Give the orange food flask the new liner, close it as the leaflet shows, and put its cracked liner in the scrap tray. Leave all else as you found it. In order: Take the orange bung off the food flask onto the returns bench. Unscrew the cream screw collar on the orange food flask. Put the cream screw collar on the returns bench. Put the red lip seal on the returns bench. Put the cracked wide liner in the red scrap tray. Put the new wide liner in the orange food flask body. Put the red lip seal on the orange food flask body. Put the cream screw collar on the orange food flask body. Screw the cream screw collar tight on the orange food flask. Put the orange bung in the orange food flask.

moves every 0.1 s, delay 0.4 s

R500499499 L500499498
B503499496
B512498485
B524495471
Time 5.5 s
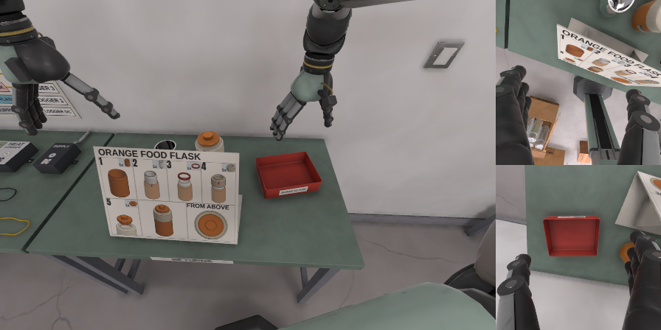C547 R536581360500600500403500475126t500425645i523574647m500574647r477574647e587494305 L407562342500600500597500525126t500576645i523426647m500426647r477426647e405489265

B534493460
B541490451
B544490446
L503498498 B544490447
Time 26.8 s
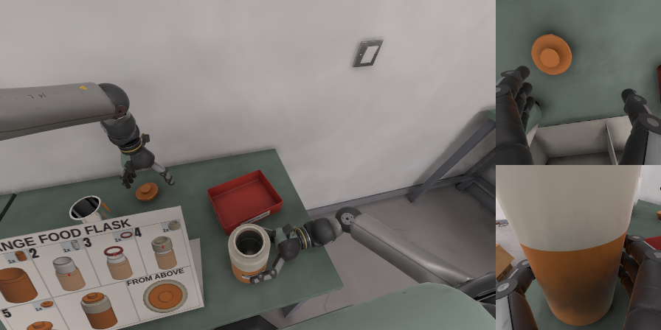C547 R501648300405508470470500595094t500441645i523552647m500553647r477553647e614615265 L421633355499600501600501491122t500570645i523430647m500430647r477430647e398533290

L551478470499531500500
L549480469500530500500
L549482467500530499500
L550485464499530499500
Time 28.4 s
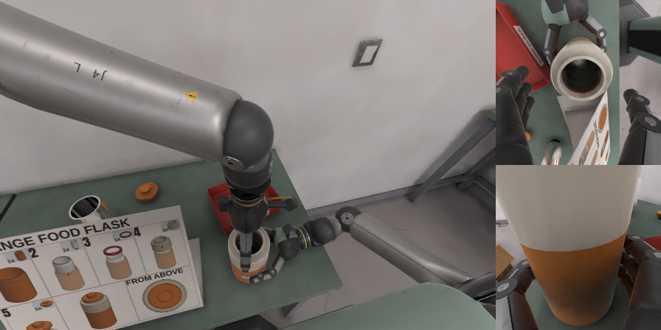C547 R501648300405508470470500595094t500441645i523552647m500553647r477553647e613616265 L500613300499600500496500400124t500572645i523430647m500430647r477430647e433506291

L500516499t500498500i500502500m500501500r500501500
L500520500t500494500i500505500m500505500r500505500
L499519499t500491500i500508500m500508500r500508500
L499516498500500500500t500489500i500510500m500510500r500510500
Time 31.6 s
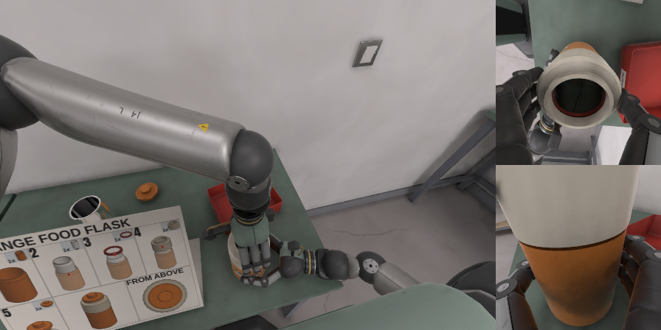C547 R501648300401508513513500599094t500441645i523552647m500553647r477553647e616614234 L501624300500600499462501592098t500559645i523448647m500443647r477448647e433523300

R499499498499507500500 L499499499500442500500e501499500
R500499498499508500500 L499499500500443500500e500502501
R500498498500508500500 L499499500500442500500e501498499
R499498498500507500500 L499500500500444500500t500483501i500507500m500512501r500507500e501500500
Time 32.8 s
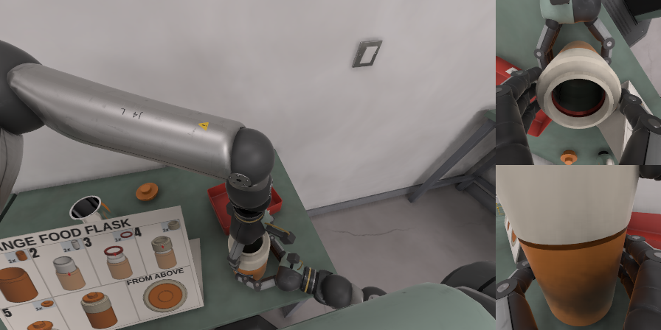C547 R502648300408508539539500592094t500441645i523552647m500553647r477553647e610613215 L501624300500600500448500415102t500561645i523446647m500441646r477446647e432525300

L499499499500503500500t500507500m500492500r500489500
R499498499500498500500 L500499499500516500500t500504500m500496500
R499498499500496500500 L501499498500530500500
R500499500500494500500 L501500498500544500500m500502500
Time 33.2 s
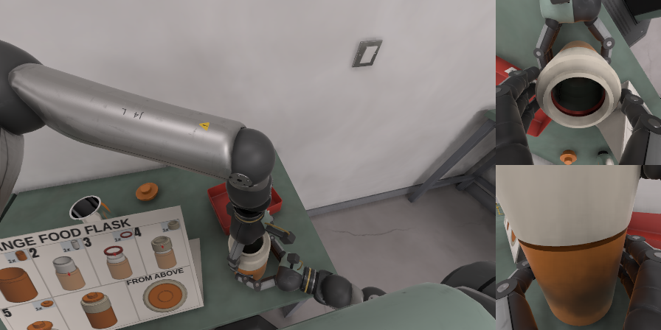C547 R502648300408508539539500592094t500441645i523552647m500553647r477553647e609613215 L501624300500600500447500415110t500564645i523441647m500437646r477442647e432525300

R500499500500493500500 L500500498500554499500e504488495
R499499499500493500500 L499499498500558499500m500501500e504485494
R499499499500493500500 L499499498500557500500e505487495
R499499499500493500500 L499499497500557500500e505488495
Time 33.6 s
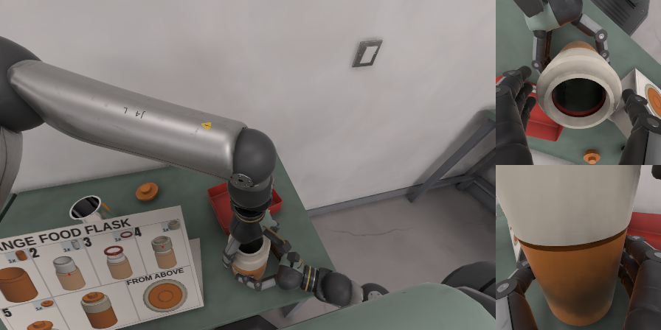C547 R501648300407508535535500594094t500441645i523552647m500553647r477553647e610613217 L501624300500600500423500436121t500569645i523433647m500431646r477432647e433524300

R500499500500493499500 L499500497500559500500e504488495
R500499499500493499500 L499499498500559499500e504487495
R500499499500493500500 L498499499500558499500t500499500e505487494
R499498500500493500500 L498499498500557500500
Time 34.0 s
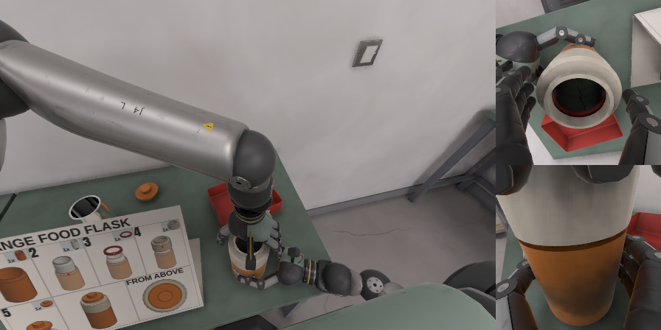C547 R501648300403508525525500597094t500441645i523552647m500553647r477553647e613614224 L501624300500600500401500517120t500570645i523433647m500433646r477432647e435518298

R499498500500493500500 L498499498500558500500
R499498500501493500500 L499499499500558500500e506487493
R499499499501493500500 L499499499500557499500e507486492
R500499499500493500500 L498498499500558499500
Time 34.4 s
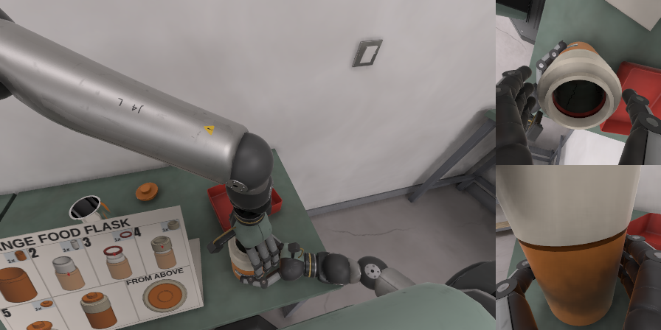C547 R501648300401508514515500599094t500441645i523552647m500553647r477553647e615614231 L501624299500600499451501587119t500570645i523433647m500433646r477432647e437513295

R500498500500493500500 L498499499500558500500
R499498500500493500500 L498500499500558500500
R499499500500493500500 L499499499500558499500e509487491
R499499500500493500500 L499499499500557499500e510487490
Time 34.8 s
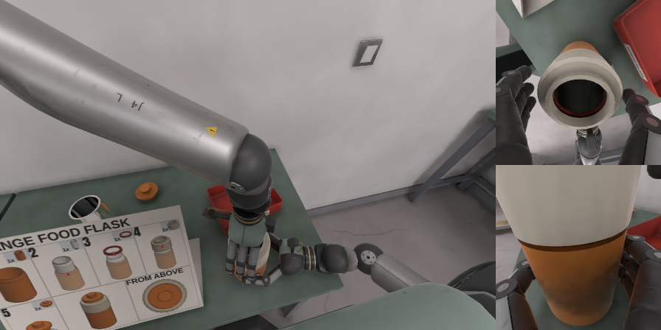C547 R501648300400508504504500600094t500441645i523552647m500553647r477553647e616615239 L501624299500600499536501593119t500569645i523433647m500433646r477432647e440507292

R500498499500493500500 L499499499500558500500e511489491
R500498499500493499500 L499500500500559500500e511490492
R499498500501493499500 L500499500500558499500e511490491
R499499500500493500500 L500499500500557499500e511490491
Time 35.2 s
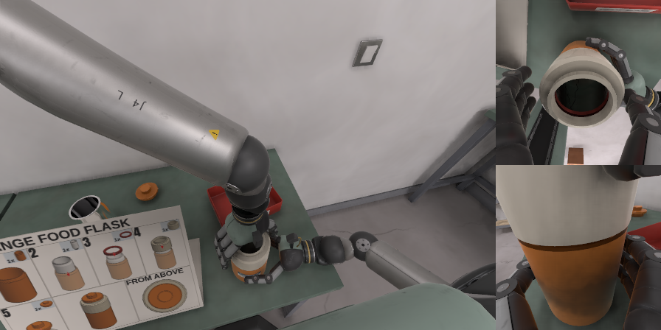C547 R501648300401508493493500600094t500441645i523552647m500553647r477553647e617615247 L500624299500600499595501532119t500569645i523433647m500433646r477432647e443502289

R499499499500493500500 L500499499500557500500e510492492
R499498499500493500500 L500499499500557500500e503498498
R499498500500493500500 L500499499500556499500t500498500i500502500m500503500r500502500e503499499
R499499500500495500500 L500499500500545499500t500494500i500505500m500507500r500505500
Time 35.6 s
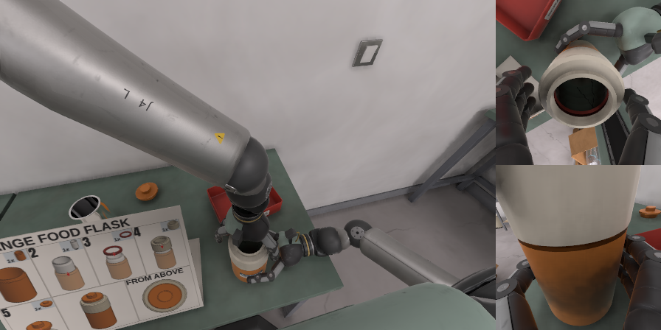C547 R501648300402509483483500598094t500441645i523552647m500553647r477553647e616615255 L500624299500600500584500446119t500569645i523433647m500433646r477432647e448497285

R499499499500496500500 L500500499500531500500t500491500i500509500m500510500r500509500
L500500498500516500500t500489500i500510500m500511500r500510500
L500499498500505500500i500511500m500505500r500511500
Lt500493500i500504500m500501500r500504500
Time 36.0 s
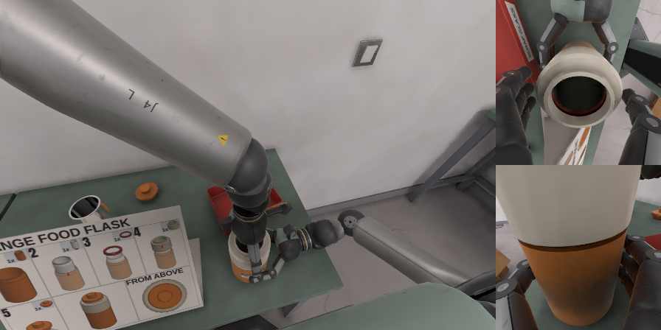C547 R501648300404508473473500596094t500441645i523552647m500553647r477553647e614615262 L500624300500600500517500401116t500568645i523433647m500434646r477433647e451495282

L499499499t500506500i500504500r500504500
L499499499501495500500t500502501i500501500m500503501r500500499
R500499498501502499500 L499499499501484500500t500488502i500508500m500510501r500507500
R500499498501504499500 L499499498500470500500t500470500i500515500m500518501r500515500
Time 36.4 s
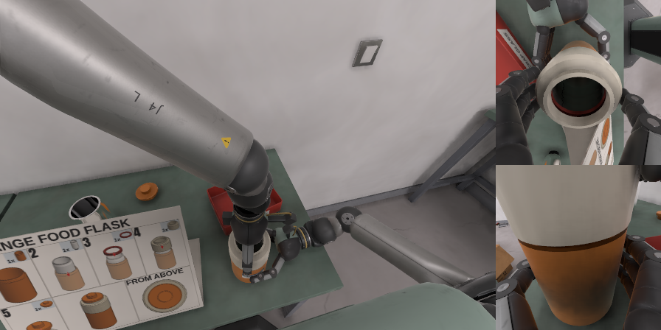C547 R501648300405508470470500596094t500441645i523552647m500553647r477553647e614615265 L501624299500600500495500400100t500559645i523445647m500442646r477445647e453494281

R500499498500505500500 L498499498500456500500t500464498i500518500m500521500r500518500
R500499499500507500500 L497498499500445500500m500521500r500516500
R500499498500507500500 L498498499500442500500i500519500m500523500r500517500e488509508
R500499498500507500500 L498499499501442500500t500469499i500518500m500522500r500516500e491509507
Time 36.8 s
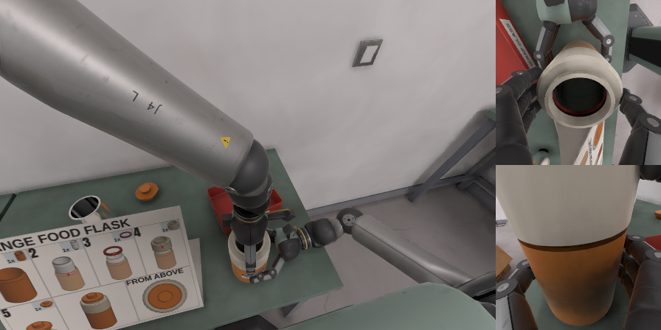C547 R501648300404509472472500596094t500441645i523552647m500553647r477553647e614615264 L501624299500600500512500401099t500560646i523448647m500443647r477448647e452494282

R500499498500507501500 L499499498501442501500t500471499i500516500m500521500r500515500e490510508
R500499498501508501500 L498499498500442501500t500473500i500514500m500519500r500513500e490512509
R500499499501508500500 L498499498500442500500t500475500i500513500m500517500r500511500e491511509
R500498498500507500500 L499499498501441500500t500477500i500511500m500516500r500510500
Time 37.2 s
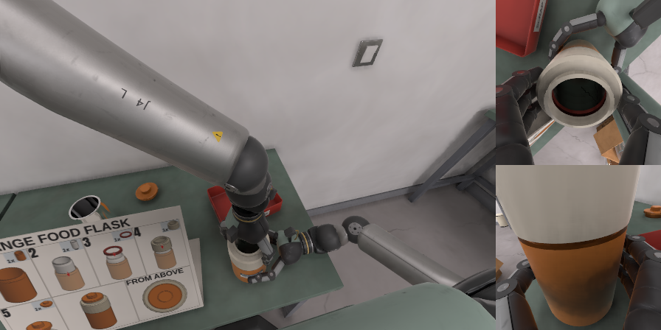C547 R501648300402509481481500598094t500441645i523552647m500553647r477553647e616615257 L500623299500600499580500440097t500559645i523449647m500444647r477449647e447498286

R500498498500507500500 L499499498500442501500t500478501m500515501r500509500
R500499498500507500500 L499499498500442501500t500479501i500510500m500514501
R500499498500507500500 L500499498500442501500r500508500e496511506
R500499498500508501500 L500499498500442501500t500480501i500509500m500513500e497511506
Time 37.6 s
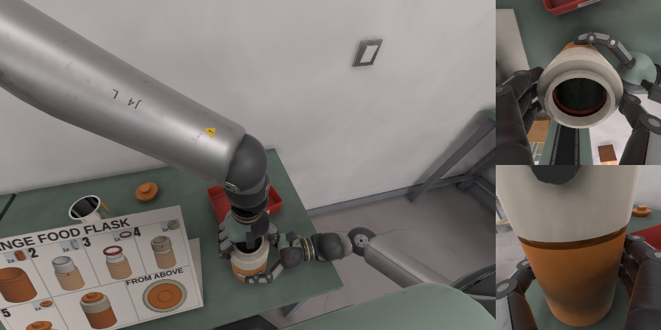C547 R501648300401509492492500600094t500441645i523552647m500553647r477553647e617615249 L500623299501600499597500525098t500560645i523449647m500444646r477450647e442503289

R500499498501508501500 L500499498500442501500e496512506
R500499498501507500500 L500499498500442500500t500481501r500508500e496512506
R500499498500507500500 L500499499500442500500
R500498499500507500500 L500499499500443501500
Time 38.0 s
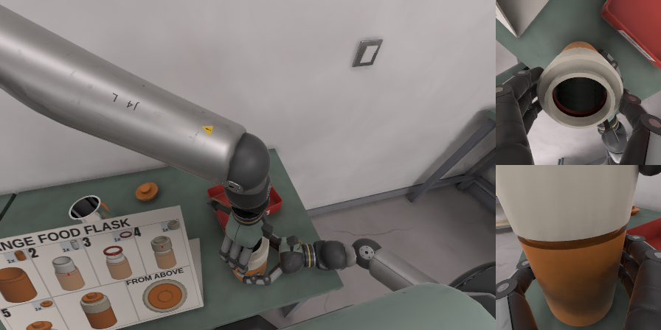C547 R501648300400509503503500600094t500441645i523552647m500553647r477553647e617614242 L500623299500600499542500591098t500560645i523449647m500444647r477450647e438508293

R500499498500507500500 L500499499500442501500
R500499499500508501500 L500499499501441500500e497511505
R500499498499507501500 L500499499501442500500t500482501i500509500m500513501r500507500e498510504
R500498498499507500500 L499498499500442501500e498511504
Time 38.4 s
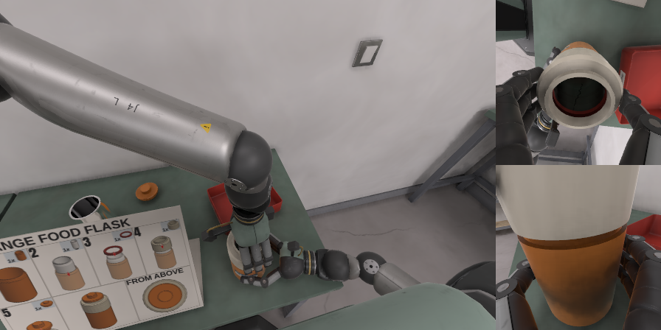C547 R501648300401509513513500599094t500441645i523552647m500553647r477553647e616614234 L501623299500600499458501591098t500560645i523449647m500444646r477449647e436514296

R500498499500507500500 L499499499500442501500e498512504
R499498499500507500500t500536499 L499499499500442500500r500508500e497511504
R499499499500508500500 L499499499500442500500e500502501
R500499498499507500500 L499498499500446501500e502496499
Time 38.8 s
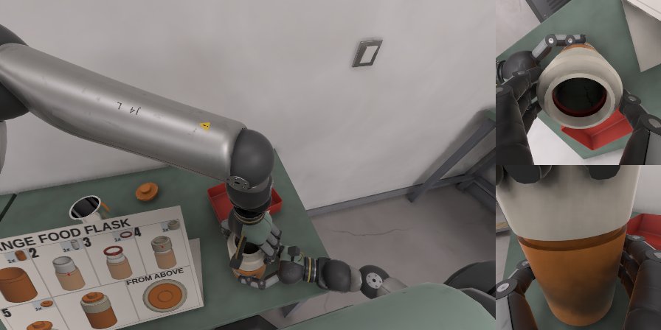C547 R501648300403508524524500597094t500441645i523552647m500553647r477553647e614614227 L501623300501600500403501524098t500560645i523448647m500444646r477449646e434519298

R500499498499505500500 L499496499500455501500e501499499
R500499499500504500500 L499494499500467500500e498501500
L499496499500483500500
R499499499500501500500
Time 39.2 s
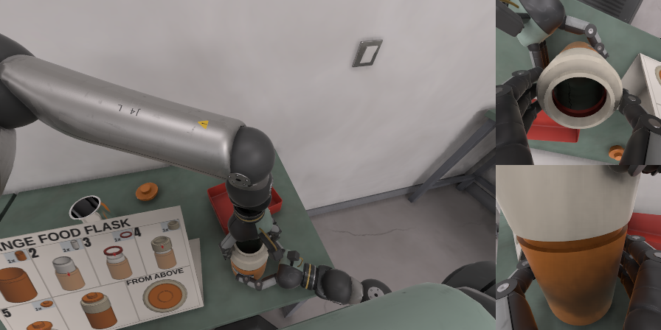C547 R501648300406508534534500594094t500441645i523552647m500553647r477553647e612613219 L501623300500600500419500442098t500560645i523448647m500444646r477449646e433523299

hold
hold
L500489499
L499478499
